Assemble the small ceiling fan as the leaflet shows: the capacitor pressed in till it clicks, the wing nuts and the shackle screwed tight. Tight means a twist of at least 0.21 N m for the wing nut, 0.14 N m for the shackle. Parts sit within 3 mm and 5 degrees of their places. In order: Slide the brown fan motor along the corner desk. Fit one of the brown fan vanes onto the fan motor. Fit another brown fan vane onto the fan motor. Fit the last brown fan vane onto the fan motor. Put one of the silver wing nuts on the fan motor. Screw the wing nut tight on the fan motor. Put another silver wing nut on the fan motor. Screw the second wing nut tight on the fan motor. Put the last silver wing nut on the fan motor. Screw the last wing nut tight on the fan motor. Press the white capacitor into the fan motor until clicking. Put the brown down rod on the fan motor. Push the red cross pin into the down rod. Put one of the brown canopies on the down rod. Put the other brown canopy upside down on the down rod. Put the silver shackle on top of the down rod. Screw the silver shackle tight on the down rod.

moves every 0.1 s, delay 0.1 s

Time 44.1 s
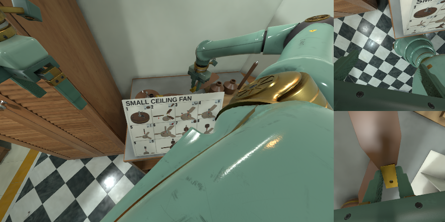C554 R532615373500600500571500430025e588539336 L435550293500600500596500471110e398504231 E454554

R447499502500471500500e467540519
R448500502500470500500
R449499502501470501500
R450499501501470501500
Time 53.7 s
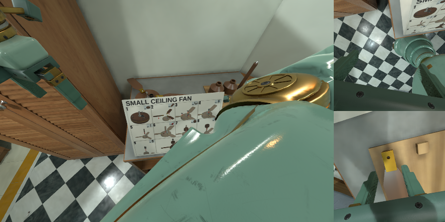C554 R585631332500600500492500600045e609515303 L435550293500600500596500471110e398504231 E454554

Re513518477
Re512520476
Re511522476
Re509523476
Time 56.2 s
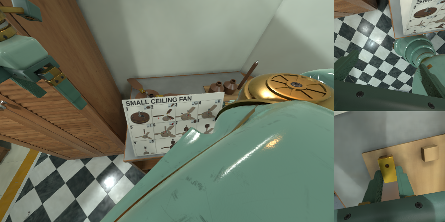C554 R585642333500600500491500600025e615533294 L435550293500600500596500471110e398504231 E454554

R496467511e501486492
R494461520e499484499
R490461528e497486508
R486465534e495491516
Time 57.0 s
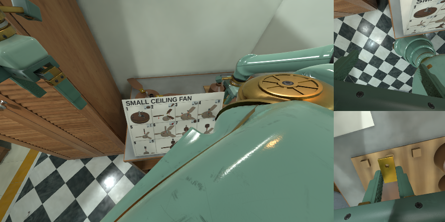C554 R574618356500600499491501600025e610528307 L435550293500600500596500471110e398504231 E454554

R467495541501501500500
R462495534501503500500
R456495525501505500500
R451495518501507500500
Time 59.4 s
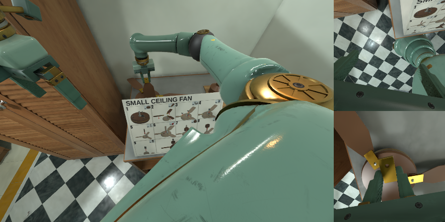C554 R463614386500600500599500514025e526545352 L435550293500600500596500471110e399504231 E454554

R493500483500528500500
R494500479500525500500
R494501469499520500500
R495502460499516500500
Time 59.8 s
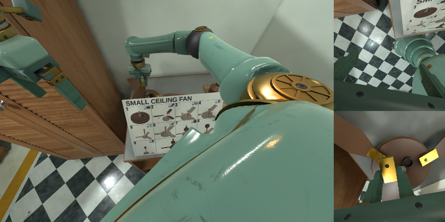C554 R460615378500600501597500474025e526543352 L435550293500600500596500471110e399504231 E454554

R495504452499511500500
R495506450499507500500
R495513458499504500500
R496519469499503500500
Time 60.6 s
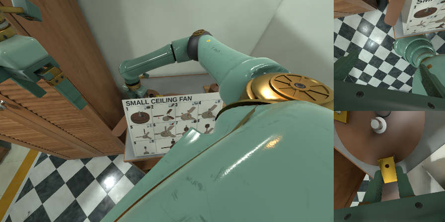C554 R457627352500600500591500458025e525547352 L435550293500600500596500471110e399504231 E454554

hold
hold
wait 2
R500501500500501500500
R499503499
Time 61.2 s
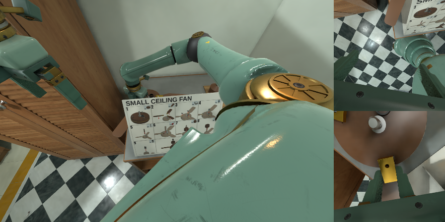C554 R457627352500600500591500458025e525547352 L435550293500600500596500471110e399504231 E454554

R499505498
R500506499
R500506499
R500505499
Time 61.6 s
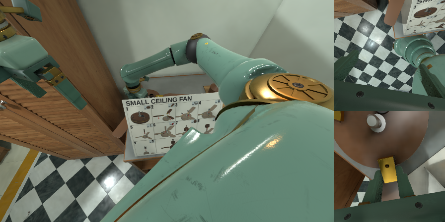C554 R457630352500600500591500458025e524549351 L435550293500600500596500471110e399504231 E454554

R501504499
R501504499
R501505499
R500505499
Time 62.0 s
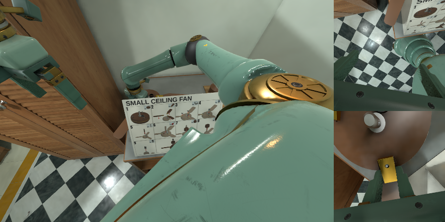C554 R457632352500600500591500458025e524550351 L435550293500600500596500471110e399504231 E454554

hold
hold
hold
R500501499500500500515
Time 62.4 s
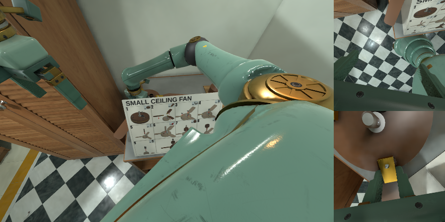C554 R457633352500600500591500458025e524550351 L435550293500600500596500471110e398504231 E454554

hold
hold
hold
R501493500
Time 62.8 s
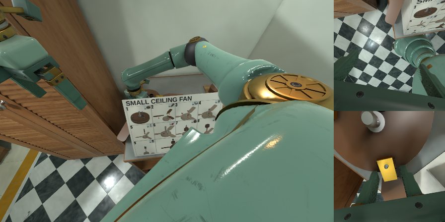C554 R457633352500600500591500458040e524550351 L435550293500600500596500471110e399504231 E454554

R501482500
R501471500500500500494
R502463501
R511466503499502500500
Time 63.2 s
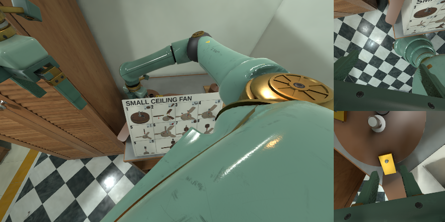C554 R457622352500600501591500458034e526544352 L435550293500600500596500471110e399504231 E454554

R525478506499504500500
R539491509500506500500
R550497512500508499500
R556499513500509499500
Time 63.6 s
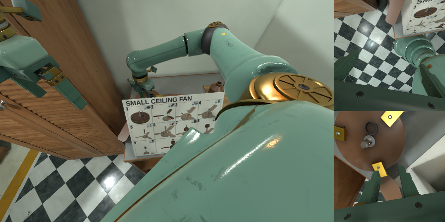C554 R472616356500600500587500450034e542541353 L435550293500600500596500471110e398504231 E454554

R557499512500509500500
R557500512500509500500
R556500513499509499500
R555501514499509499500
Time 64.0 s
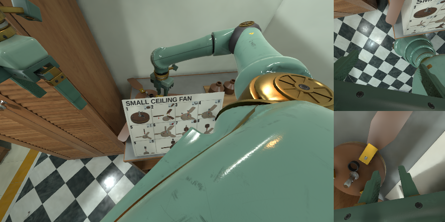C554 R496616361499600500579501439034e565540349 L435550293500600500596500471110e398504231 E454554

R555501513500509499500
R555500512500509499500
R554498512500509499500
R555498513500509500500
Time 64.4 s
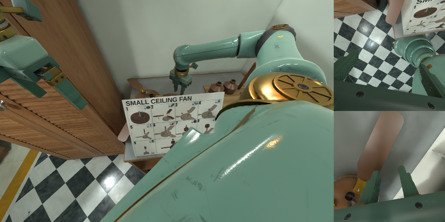C554 R519616367500600500571500429034e583539340 L435550293500600500596500471110e398504231 E454554

R556499514500509500500
R557499513500509500500
R557499512500509499500e527500474
R556500511500510499500e523502475 Le500500500
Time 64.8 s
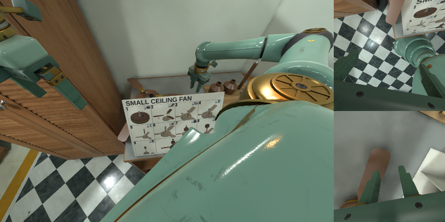C554 R543615373499600500560500420034e597538329 L435550293500600500596500471110e398504231 E454554

R554501510500509499500e519502477
R553502510500509500500e516500480
R555503509500509500500e513501482
R554502505500509499500e512500482
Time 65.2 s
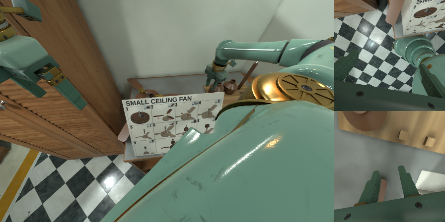C554 R567617378499600500549500413034e604539319 L435550293500600500596500471110e398504231 E454554

R552500497500509499500e514500477
R549498486501509499500e517500469
R547497474501509500500e518499464
R546498467500509500500e517498461
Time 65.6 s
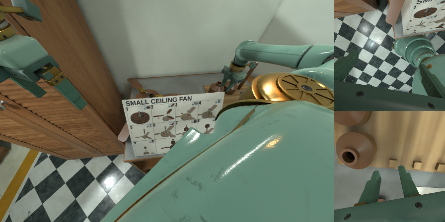C554 R588616372500600500537500407034e611538307 L435550293500600500596500471110e398504231 E454554

R546500467500509500500e514499462
R548502469500509499500e511500463
R549500469500509499500e508500465
R549498469499509500500e506500466
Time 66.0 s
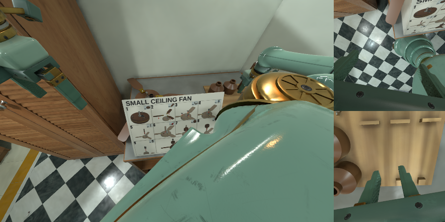C554 R609617359500600500524500403034e616538290 L435550293500600500596500471110e398504231 E454554

R549499468500509500500e504501468
R548500469500509500500e503501472
R548501469500509500500e502503476
R547501469500509500500e501503479
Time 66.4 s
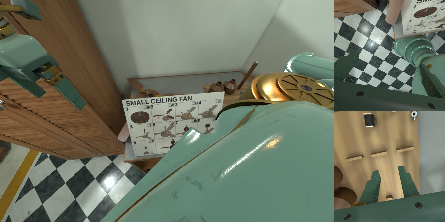C554 R630617346499600500511500401034e617539278 L435550294500600500596500471110e398504231 E454554

R546500467499509499500e499504479
R540503470499508499500
R531512476500506500500e499502492
R521523484500504500500e500502502
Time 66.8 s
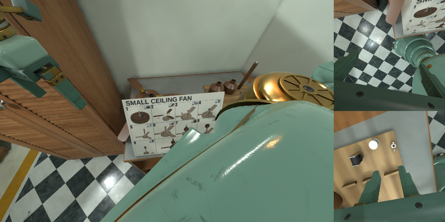C554 R647619333499600500499500400034e617541272 L435550293500600500596500471110e399504231 E454554

R512532491500503499500e500505508
R505534497e499512509
R503530500
R501520501
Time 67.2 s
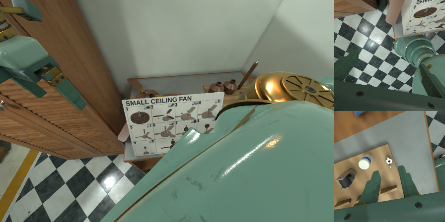C554 R650633331500600500497500400034e617546275 L435550293500600500596500471110e398504231 E454554

R501509500
hold
hold
hold
hold
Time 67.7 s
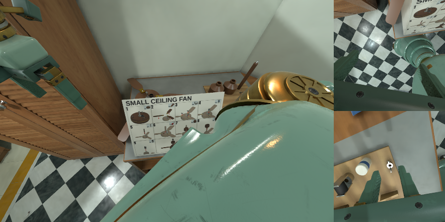C554 R650635331500600500497500400034e617547276 L435550293500600500596500471110e398504231 E454554

R499507499
R499514499
R499519500
R500520499
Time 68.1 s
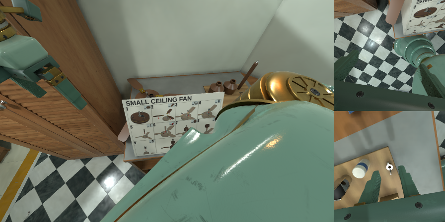C554 R650640331500600500497500400034e616551277 L435550293500600500596500471110e398504231 E454554

R500517500
R501512500
R501506499
hold
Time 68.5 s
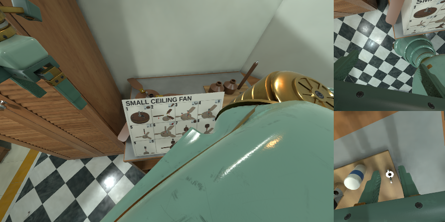C554 R650646331500600500497500400034e615555279 L435550293500600500596500471110e398504231 E454554

hold
hold
R498500500
R496500500
hold
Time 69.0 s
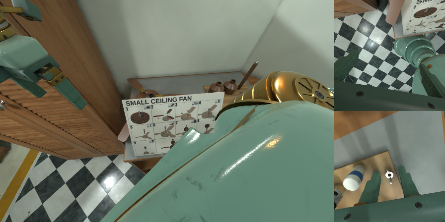C554 R650646331500600500497500400034e615555278 L435550293500600500596500471110e398504231 E454554

R499499500500500500466
hold
hold
hold
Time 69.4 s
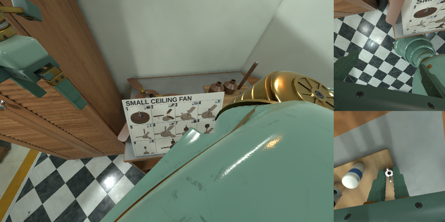C554 R649646331500600500497500400013e615555278 L435550293500600500596500471110e398504231 E454554

R500498500
R500489500
R501477500
R500465500
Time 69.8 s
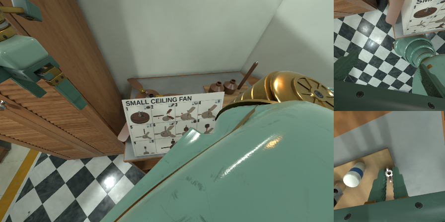C554 R649643331500600500497500400013e616551277 L435550293500600500596500471110e398504231 E454554

R498457501
R496454503500498500500e503471491
R493456505500495501500e501475491
R483466511500489501500
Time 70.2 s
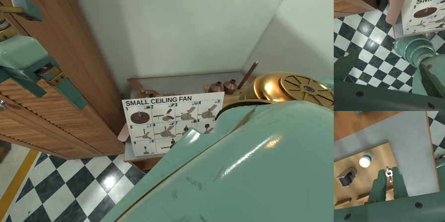C554 R648625332501600500499500400013e617539273 L435550293500600500596500471110e398504231 E454554

R472477517500483501500
R461488524500477500500
R455494528500473500500e500497513
R453500530500471500500e500504519
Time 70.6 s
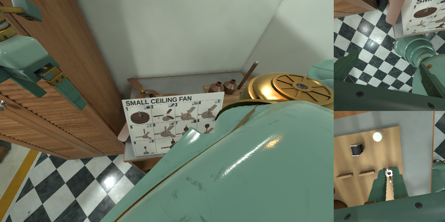C554 R635616340501600500526500404013e617534276 L435550293500600500596500471110e398504231 E454554

R454502531500471501500e499505524
R454501532500471501500e498506528
R453500533500471500500e497506530
R454499532500471500500e495506532
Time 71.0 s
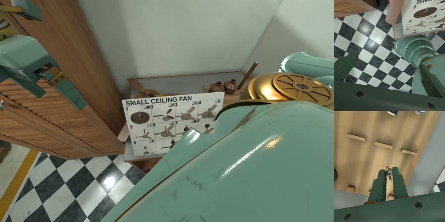C554 R615617353500600500564500424013e617536287 L435550293500600500596500471110e398503231 E454554

R454499530500471500500e493505533
R454499530500472501500e491507534
R453499531500472501500e488505538
R454499530500471500500e486504537
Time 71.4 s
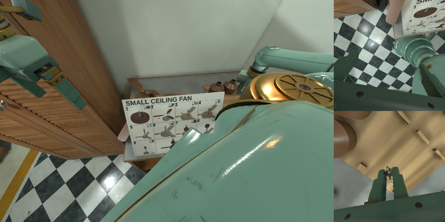C554 R595616367500600500590500457013e613538303 L435550293500600500596500471110e399504231 E454554

R454499528501471500500e484504536
R452500523501471500500e483503534
R449500517500472500500e482502532
R448500507500472500500
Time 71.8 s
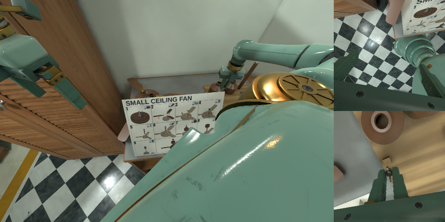C554 R575617377500600500600500500013e605540318 L435550293500600500596500471110e398504231 E454554

R447500499500471501500
R446500496500471501500
R446499496500471501500
R447499496500471500500
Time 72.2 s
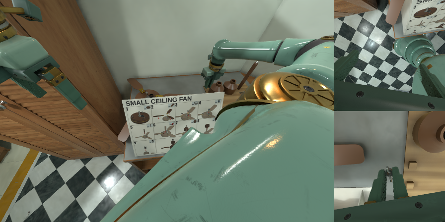C554 R552617378500600500591500541013e597539328 L435550293500600500596500471110e398504231 E454554

R447499496500471500500
R444499495500471500500
R442498495500472501500
R444498495500472501500
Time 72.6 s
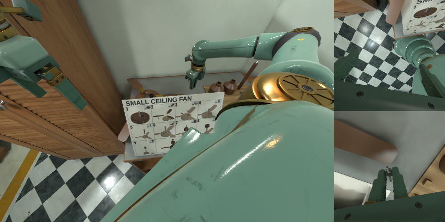C554 R528617376500600500565500576013e584539340 L435550293500600500596500471110e398504231 E454554

R446498495500471501500
R446499495500471500500e457498522
R445501495501471500500e454497520
R444501495501472501500e452499517
